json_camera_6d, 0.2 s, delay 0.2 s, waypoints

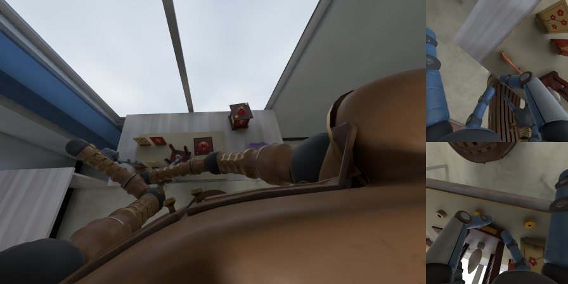R -307 238 1053, 21 14 97, -81 -53 25, 37, tips 0 -29 178, 147 0 157, 0 28 178, -145 0 158. L -595 150 895, 5 44 90, -4 -90 44, 24, tips 0 22 179, 145 0 158, 0 -21 179, -145 0 158. Camera 1846, 0 -44 -90
{"right": {"position": [-0.307, 0.238, 1.053], "rotation": [-0.549, 0.836, -0.004, -0.810, -0.531, 0.249], "gripper": 0.037, "thumb": [0.000, -0.029, 0.178], "index": [0.147, 0.000, 0.157], "middle": [0.000, 0.028, 0.178], "ring": [-0.145, 0.000, 0.158]}, "left": {"position": [-0.595, 0.150, 0.895], "rotation": [-0.998, 0.061, 0.027, -0.043, -0.897, 0.439], "gripper": 0.024, "thumb": [0.000, 0.022, 0.179], "index": [0.145, 0.000, 0.158], "middle": [0.000, -0.021, 0.179], "ring": [-0.145, 0.000, 0.158]}}

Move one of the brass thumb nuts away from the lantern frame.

{"right": {"position": [-0.304, 0.237, 1.049], "rotation": [-0.495, 0.866, 0.070, -0.835, -0.496, 0.238], "gripper": 0.039, "thumb": [0.000, -0.029, 0.179], "index": [0.146, 0.000, 0.157], "middle": [0.000, 0.029, 0.179], "ring": [-0.146, 0.000, 0.157]}, "left": {"position": [-0.594, 0.149, 0.895], "rotation": [-0.998, 0.056, 0.018, -0.043, -0.897, 0.439], "gripper": 0.023, "thumb": [0.000, 0.022, 0.178], "index": [0.146, 0.000, 0.158], "middle": [0.000, -0.021, 0.179], "ring": [-0.146, 0.000, 0.158]}}
